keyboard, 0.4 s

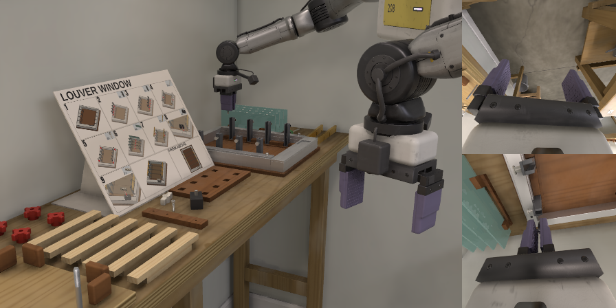R -10 332 1681, 0 100 -1, -47 -1 -88, 8. L 197 255 624, 0 100 0, 66 0 -75, 94. Base. Camera 453, 0 28 96, 100 0 0

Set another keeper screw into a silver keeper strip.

R> a4 f24 w22 x1
